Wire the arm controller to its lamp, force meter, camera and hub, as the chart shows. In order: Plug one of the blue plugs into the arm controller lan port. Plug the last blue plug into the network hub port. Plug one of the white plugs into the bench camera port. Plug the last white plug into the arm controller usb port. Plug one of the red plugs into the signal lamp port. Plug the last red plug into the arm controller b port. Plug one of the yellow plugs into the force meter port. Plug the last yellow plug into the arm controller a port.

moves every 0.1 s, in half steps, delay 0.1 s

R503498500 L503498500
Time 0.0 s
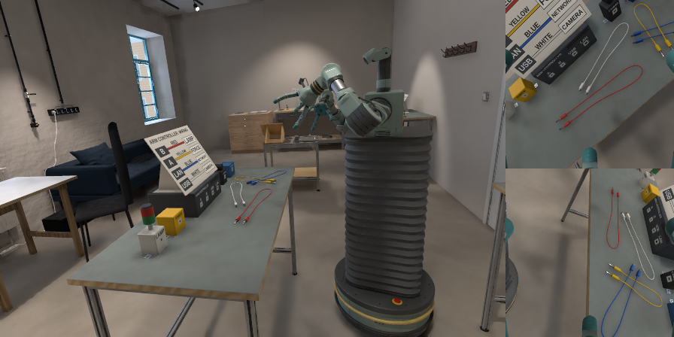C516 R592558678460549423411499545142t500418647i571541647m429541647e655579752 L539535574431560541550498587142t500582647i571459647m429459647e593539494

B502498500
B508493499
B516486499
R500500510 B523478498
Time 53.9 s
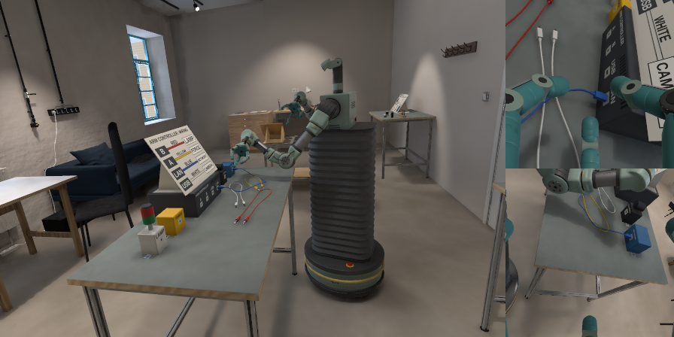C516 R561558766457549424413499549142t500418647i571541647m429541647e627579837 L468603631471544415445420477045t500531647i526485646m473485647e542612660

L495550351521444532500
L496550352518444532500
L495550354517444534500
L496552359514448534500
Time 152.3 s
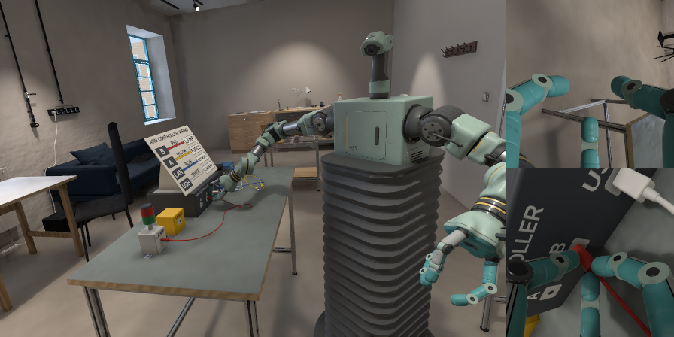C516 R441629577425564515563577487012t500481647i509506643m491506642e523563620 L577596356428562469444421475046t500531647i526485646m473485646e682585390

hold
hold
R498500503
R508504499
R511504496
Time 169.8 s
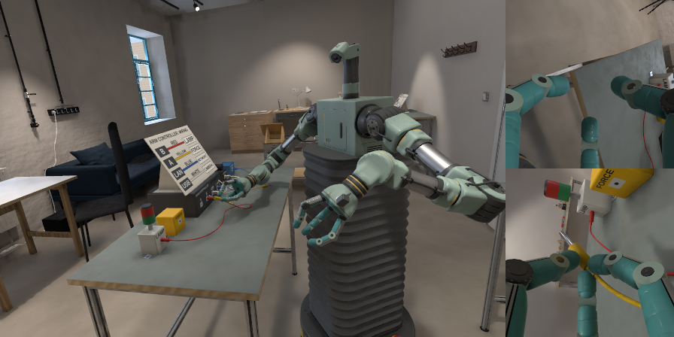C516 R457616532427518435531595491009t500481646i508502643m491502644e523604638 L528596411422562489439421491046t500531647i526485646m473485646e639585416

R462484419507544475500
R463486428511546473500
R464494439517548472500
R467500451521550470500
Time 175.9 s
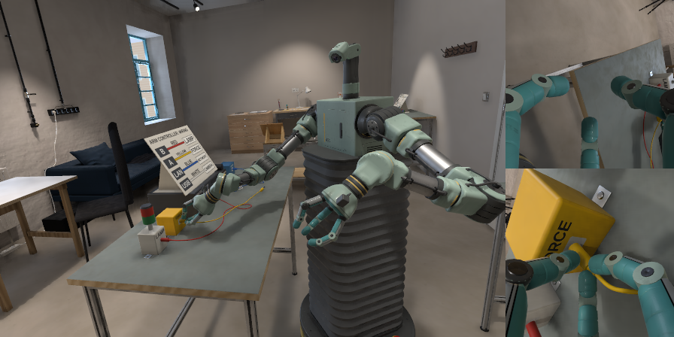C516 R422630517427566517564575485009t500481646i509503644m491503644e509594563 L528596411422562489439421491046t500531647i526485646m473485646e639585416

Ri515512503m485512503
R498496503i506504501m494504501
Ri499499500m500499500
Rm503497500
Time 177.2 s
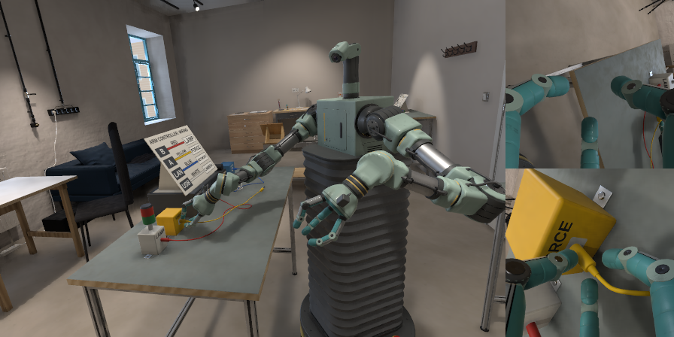C516 R422630517426565517564576485028t500479646i519511647m481511647e505590566 L528596411422562489439421491046t500531647i526485646m473485646e639585416

Re472456506
Re475456503
Re477454500
Re480454497
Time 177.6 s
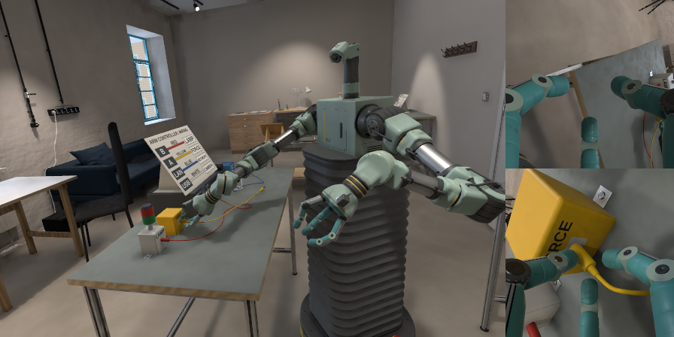C516 R422630517426565517564576486028t500479646i519511647m481511647e500583568 L528596411422562489439421491046t500531647i526485646m473485646e639585416

Re481452492
Re482450491
Re484452488
Re488452486
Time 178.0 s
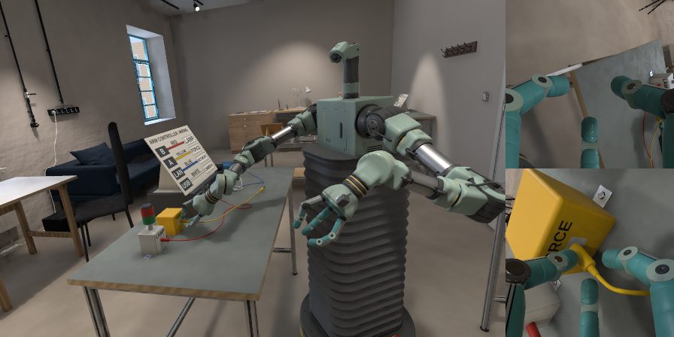C516 R422630517426565517564576486028t500479646i519511647m481511647e496575569 L528596411422562489439421491046t500531647i526485646m473485646e639585416

Rt500496500i503501500m497502500e491454483
R503492502t500491500i507504500m493505500
R503486502i507504500
R509474502
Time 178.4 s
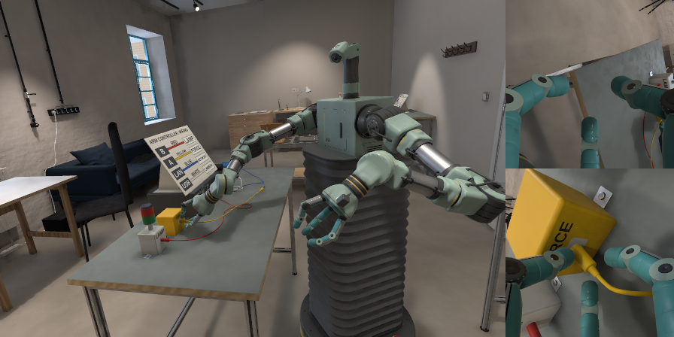C516 R422630517426566517564576485037t500473646i523513647m477513647e494568567 L528596411422562489439421491046t500531647i526485646m473485646e639585416

R513460503
R523444506500504500500e489464511
R534432514500506500500
R544430535500516500500
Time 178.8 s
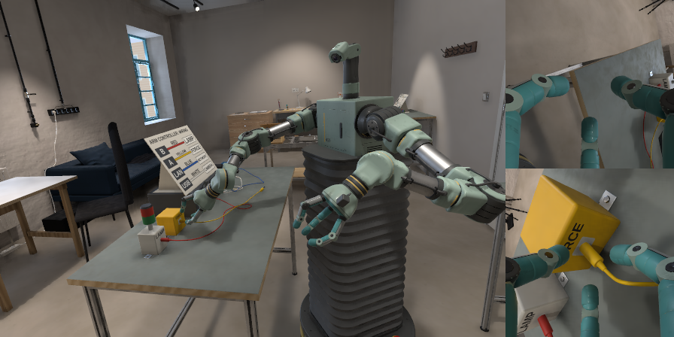C516 R424624517427566517564575485045t500470646i526515647m474515647e493564569 L528596411422562489439421491046t500531647i526485646m473485646e639585416

R550436559500524500500
R549452589500536500500
R550468615500546500500
R549480632500554500500
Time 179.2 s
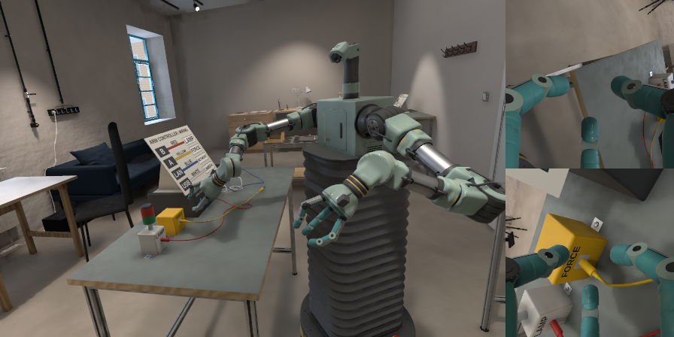C516 R432614527430566527561575476045t500470646i526515647m474516647e489557576 L528596411422562489439421491046t500531647i526485646m473485646e639585416

R551486639503558500500e487462549
R555490640503560500500e488450544
R560488641503560500500
R567490639503562500500
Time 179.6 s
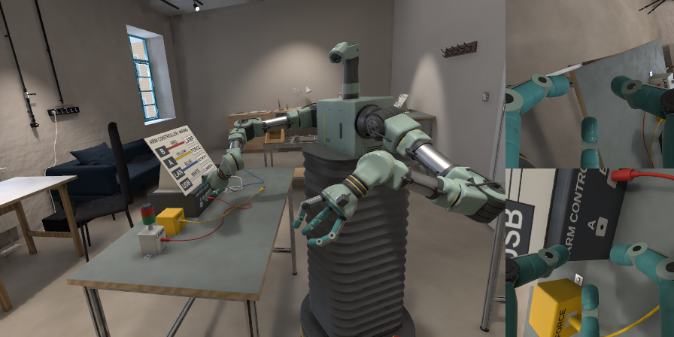C516 R441612550442565548550576458045t500470646i526515647m474516647e487551586 L528596411422562489439421491046t500531647i526485646m473485646e639585416

R571488637501564498500
R576488633500566500500
R581490630500566500500e501444547
R588490625501566498500e503452548
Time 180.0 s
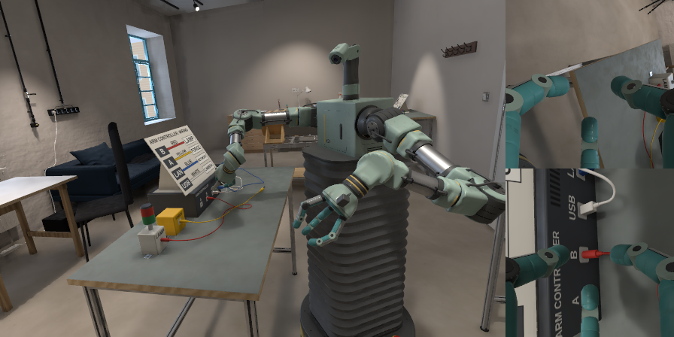C516 R454611572462565565533576444045t500470646i526515647m474516647e486541595 L528596411422562489439421491046t500531647i526485646m473485646e639585416

R591490620501568498500e505458552
R595490612501568498500e506462553
R594490607503568500500
R588490595503562500500
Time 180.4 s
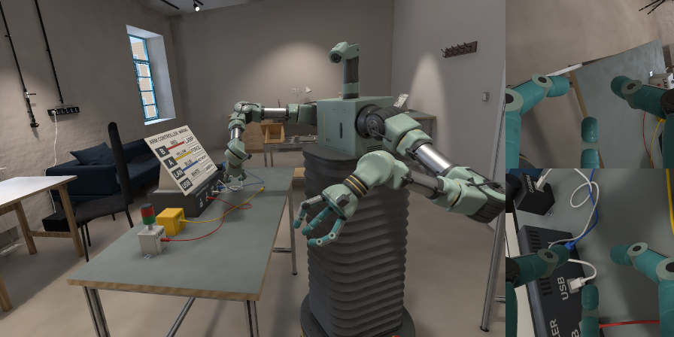C516 R469609592488565575510576436045t500470646i526515647m474516647e487533604 L528596411422562489439421491046t500531647i526485646m473485646e639585416

R579492580501556498500
R563494559500544500500
R545494543500532500500
R526496525
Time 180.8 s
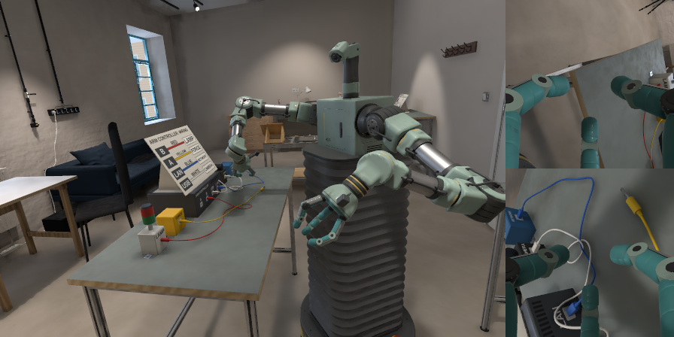C516 R483608604511564576491576436045t500470646i526515647m474516647e489527613 L528596411422562489439421491046t500531647i526485646m473485646e639585417

hold
hold
R503498502500502500500
hold
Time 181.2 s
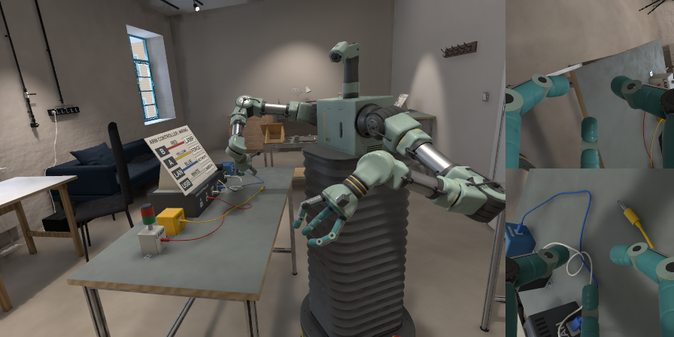C516 R485608606515564575487577437045t500470646i526515647m474516647e490526616 L528596411422562489439421491046t500531647i526485646m473485646e639585417

hold
R506506505500502500500
R509518507500504500500
R519536512500508500500
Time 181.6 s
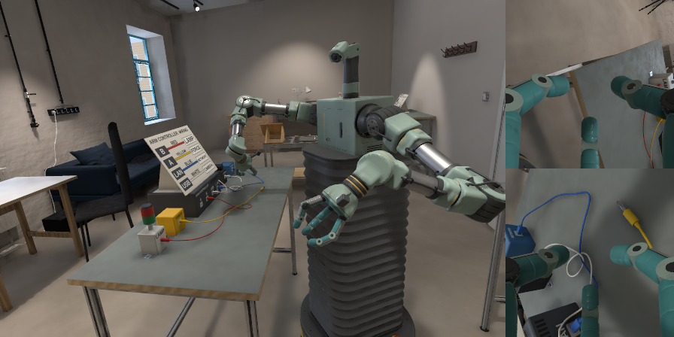C516 R485608606516564575487577437045t500470646i526515647m474516647e490526616 L528596411422562489439421491046t500531647i526485646m473485646e639585417

R526550515500512500500e496548512
R536566518500516500500e497564523
R541578522500518500500e499582530
R541578522500518500500e500580526
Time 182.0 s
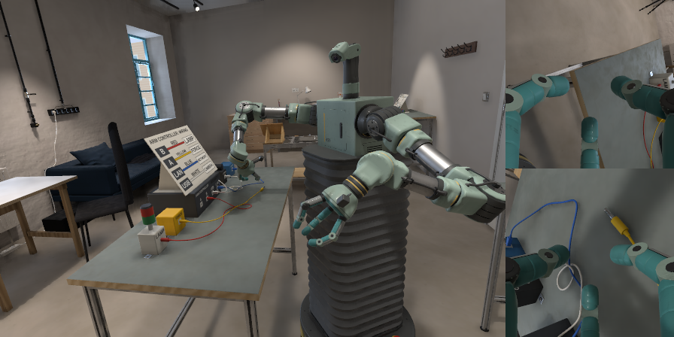C516 R490617608521564574482577438045t500470646i526515647m474516647e489533617 L528596411422562489439421491046t500531647i526485646m473485646e639585416

R537570521500516500500
R529552515499512502500
R521536512499508502500
R513520505
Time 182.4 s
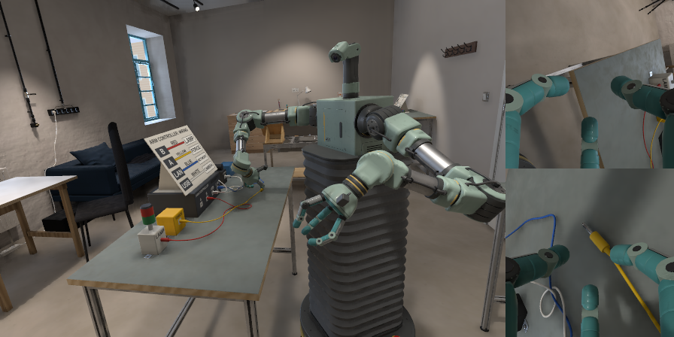C516 R496628611528564572477577440045t500470646i526515647m474516647e490544621 L528596411422562489439421491046t500531647i526485646m473485646e639585417

R508508503
R503502502498502499500
hold
hold
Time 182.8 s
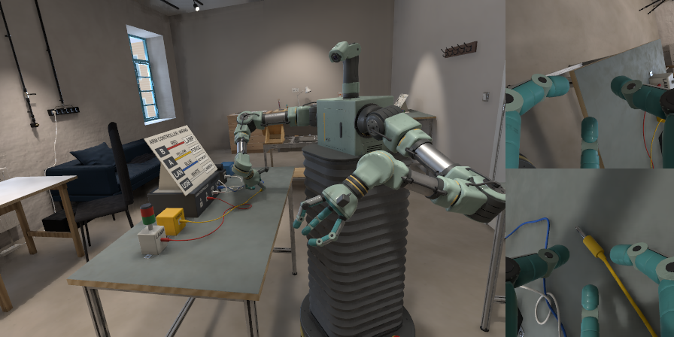C516 R497630611529564571476577440045t500470646i526515647m474516647e490546622 L528596411422562489439421491046t500531647i526485646m473485646e639585417

R500498503500500500500
R503502505t500508500i493496500m508495500
R504508511t500503499i496498498m505497498
R506518518t500513495i483490492m518489492
R509528525499502502500t500504500i496498500m505497500e508532522
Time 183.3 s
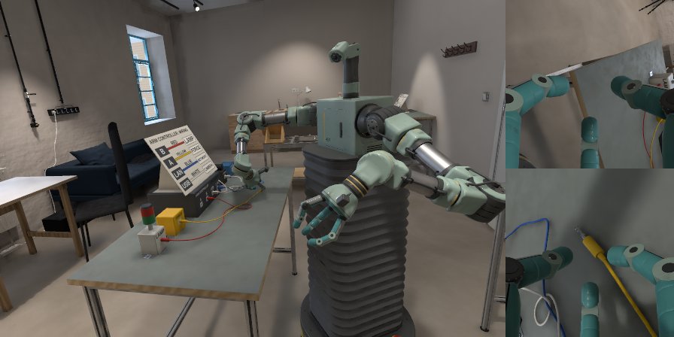C516 R497631612529564571476577441035t500475646i523513646m478513647e490547622 L528596411422562489439421491046t500531647i526485646m473485646e639585417

R509534527t500501502i500500502m501499502e512544527
R509536525t500499503i503502504m497502504e511544524
R505528517500502500500t500501500i499499500m502499499e509536515
R504520508t500515494i482490491m518489490
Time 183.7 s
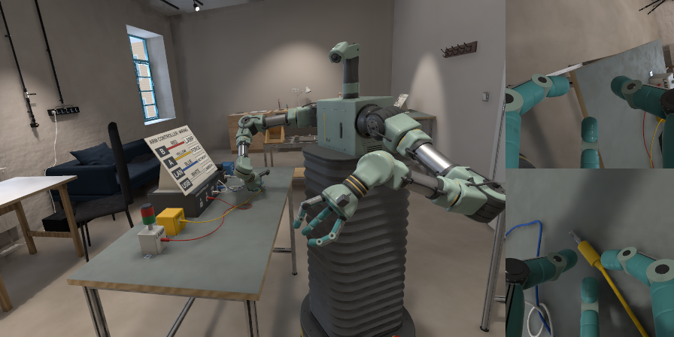C516 R498636615530564571475577441026t500478647i518511646m483510646e492552626 L528596411422562489439421491046t500531647i526485646m473485646e639585416

R502510504t500502500i499499500m499500500
Rt500506498i494497497m506496497
Rt500494503i508505505m490507505
R502500501t500496502i508505504m492506504
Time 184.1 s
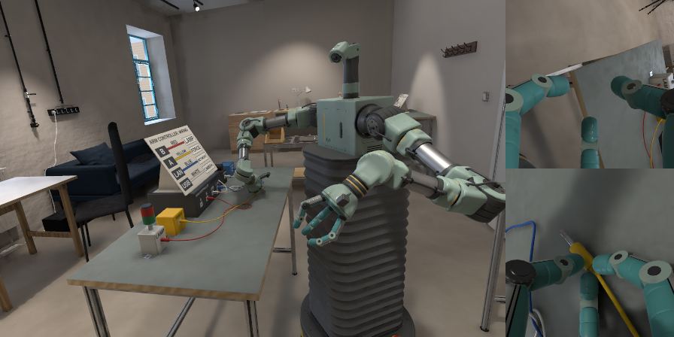C516 R498639616530564571475577441011t500485645i511506643m489505643e492555627 L528596411422562489439421491046t500531647i526485646m473485646e639585416

Ri508506505m492505504
Ri508507504m493506504
Ri491497499m509496499
Ri482492489m518492489
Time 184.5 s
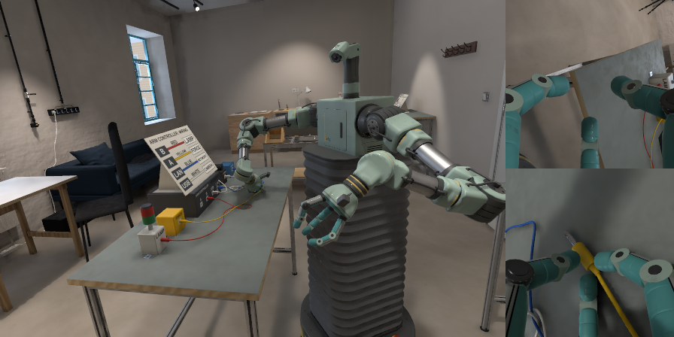C516 R498639616530564571475577441017t500481647i514506645m487506645e492555627 L528596411422562489439421491046t500531647i526485646m473485646e639585416

hold
hold
Ri487499493m512499493
hold
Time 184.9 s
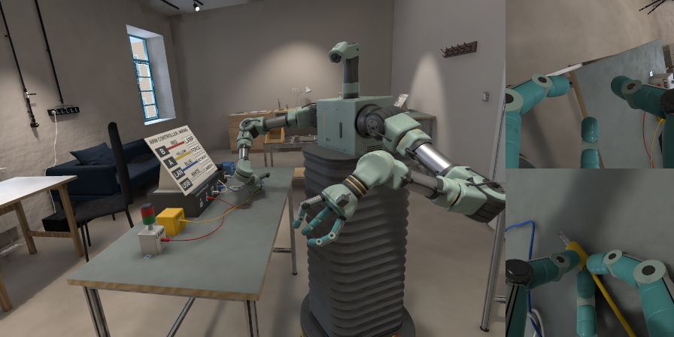C516 R498639616530564571475577441009t500480647i509500642m492500642e492556627 L527596411422562489439421491046t500531647i526485646m473485646e639585416

Rm512500494
hold
Ri488500494m512500494
hold
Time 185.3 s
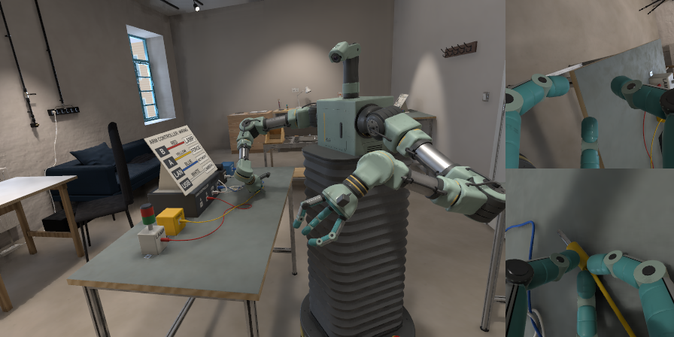C516 R498639616530564571475577441009t500481647i509501642m492501642e492556627 L528596411422562489439421491046t500531647i526485646m473485646e639585416

hold
R502492501
R502484501
R500474500500498500500
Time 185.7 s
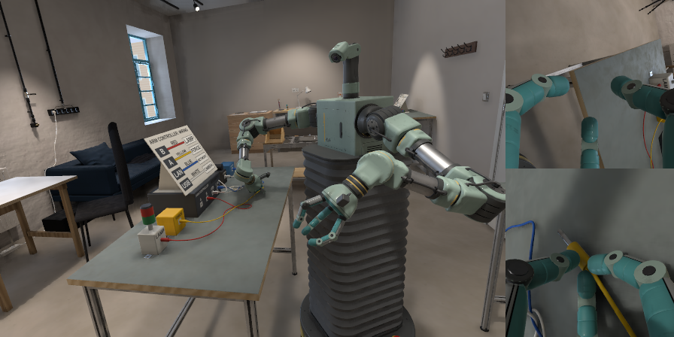C516 R498639616530564571475577441009t500481647i509502642m492501642e492555627 L528596411422562489439421491046t500531647i526485646m473485646e639585416

R498464496500496500500
R491458485500488500500
R484456472500478500500
R473462453500464500500
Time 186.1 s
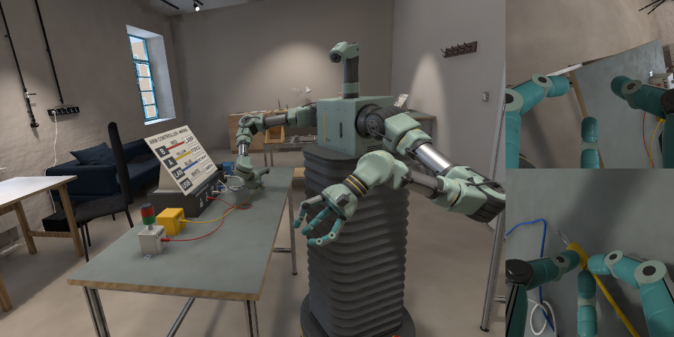C516 R497633615527564572477577440009t500481647i509502642m492501642e492551627 L528596411422562489439421491046t500531647i526485646m473485646e639585416

R464468439500454500500
R454474426500444500500
R452478419500438500500e483496421
R450480415500436500500e488502425
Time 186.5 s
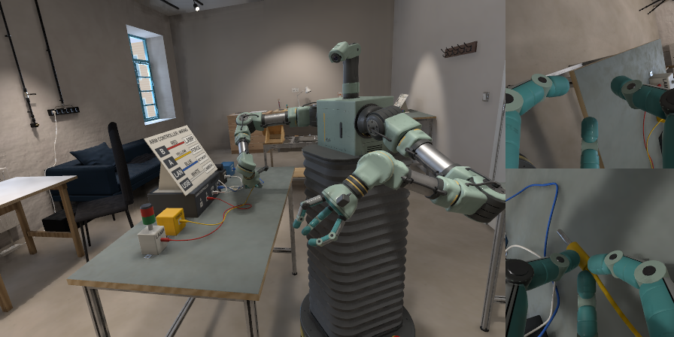C516 R490628605508564576494577436009t500481647i509502642m492501642e489547617 L528596411422562489439421491046t500531647i526485646m473485646e639585416

R447482415502434501500e491504434
R447480415502434501500e494508439
R449484416500434500500
R449482416500434500500
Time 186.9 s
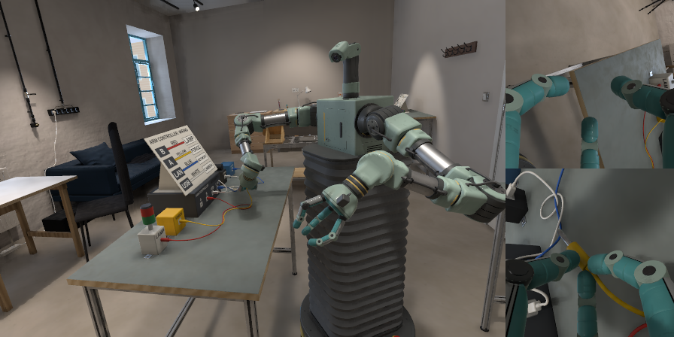C516 R480626590479564574518577439009t500481647i509502642m492501642e487548605 L528596411422562489439421491046t500531647i526485646m473485646e639585417

R447482418499434502500
R447482418499434502500
R446482420499434502500
R446482420500434500500e502530507
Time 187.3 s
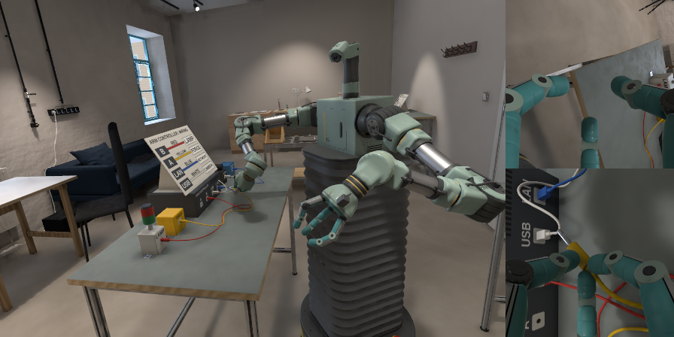C516 R470623576453564560540577450009t500481647i509502642m492501642e486550600 L528596411422562489439421491046t500531647i526485646m473485646e639585417

R446482422500436500500
R447488428500438500500
R449496439499440502500
R449510458499446502500
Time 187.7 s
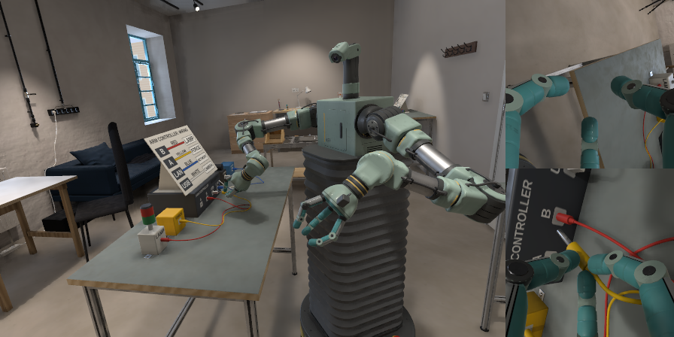C516 R460621562435565540556576468009t500481647i509502642m492501642e487556602 L528596411422562489439421491046t500531647i526485646m473485646e639585416

R451522475499452502500e519562553
R457532489499462502500e517548549
R464536500499470502500e515536542
R473532505499478502500
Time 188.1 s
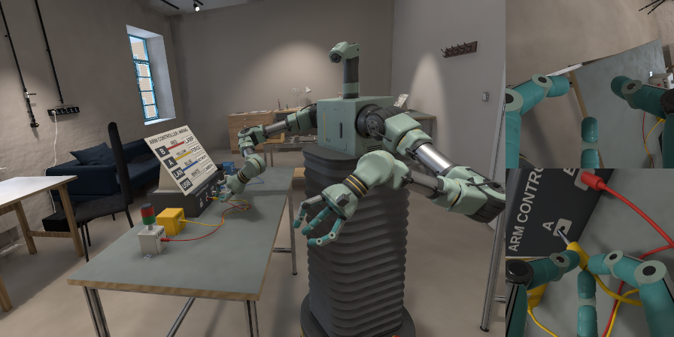C516 R452625556426564521562577483009t500481647i509502642m492501642e490565610 L528596411422562489439421491046t500531647i526485646m473485646e639585416

R482524506499484502500
hold
hold
hold
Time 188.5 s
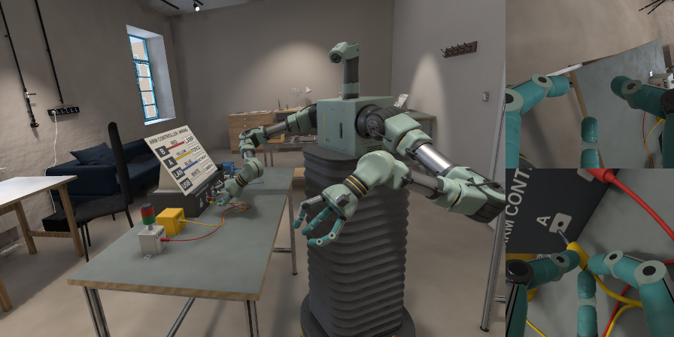C516 R449629557425564515563577488009t500481647i509502642m492501642e491568614 L528596411422562489439421491046t500531647i526485646m473485646e639585416

hold
R495502503498500496500
R488504506497502490500
R482506506497502488500
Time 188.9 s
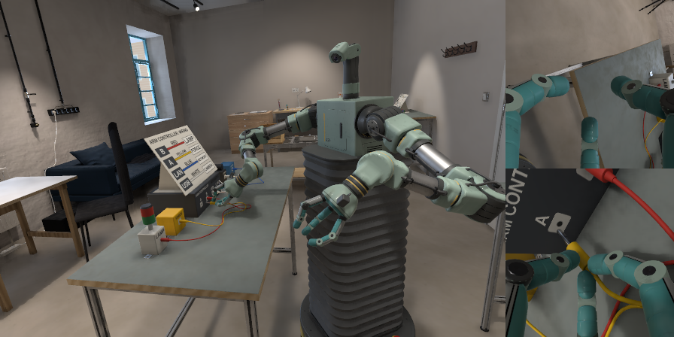C516 R448629557425565514564576488009t500481647i509502642m492501642e491568615 L528596411422562489439421491046t500531647i526485646m473485646e639585416

R482506506497502488500
hold
R495500503
hold
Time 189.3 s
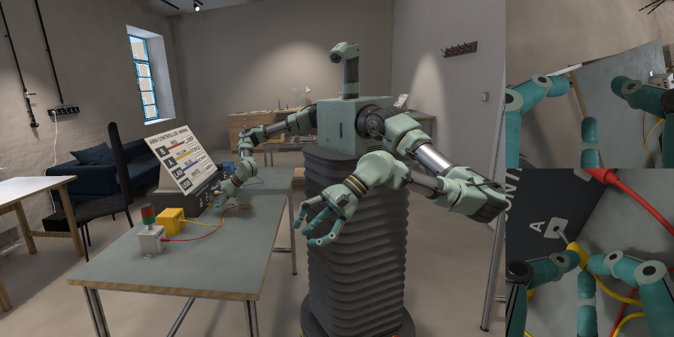C516 R446631557429569514568572486009t500481647i509502642m492501642e491567615 L528596411422562489439421491046t500531647i526485646m473485646e639585416

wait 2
R498498503
R493498505
R487498507
R482496506
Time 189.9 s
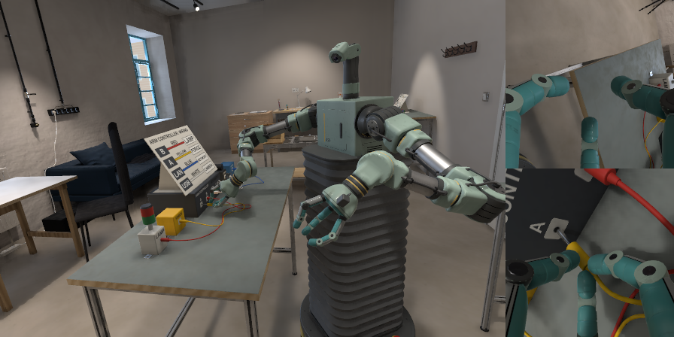C516 R445631557430570514568572486009t500481647i509502642m492501642e491567616 L528596411422562489439421491046t500531647i526485646m473485646e639585416

R477496507
R473494509
R473494512
R469492514
